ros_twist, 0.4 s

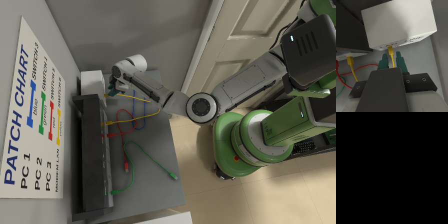R 965 -8 79, 51 8 -85, 15 -99 0, 25. Base. Camera 779 457 919, -9 -41 -91, -99 -4 12

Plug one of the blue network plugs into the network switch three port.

twist: {linear: {x: -0.057, y: -0.052, z: -0.008}, angular: {x: 0.00, y: 0.01, z: -0.96}}
gripper: {position: 0.029}
cmd_vel: {linear: {x: 0.000, y: 0.000}, angular: {z: 0.000}}
